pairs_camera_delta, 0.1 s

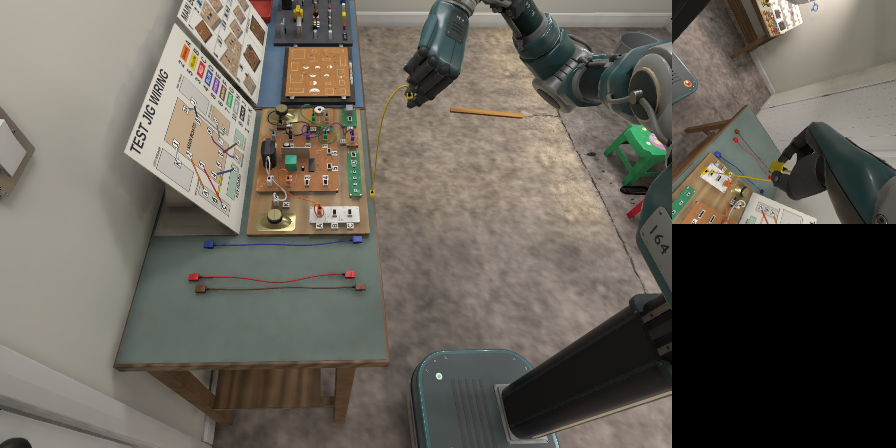R 128 -213 670, -51 50 70, 3 82 -57, 4, tips 16 33 124, 16 58 125, 7 45 63, -10 43 56, -22 42 51. Base. Camera 1550, 1 -57 -82

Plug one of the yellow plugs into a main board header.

position x=+17 y=-19 z=+25 rotation rx=+0.1 ry=-2.2 rz=+1.6 grip=-4 thumb thumb_x=+1 thumb_y=+15 thumb_z=-5 index index_x=+3 index_y=-14 index_z=-5 ring ring_x=+0 ring_y=-1 ring_z=+0 little little_x=+1 little_y=+0 little_z=+0 | base forward=+0 left=+0 turn_left=+0.0
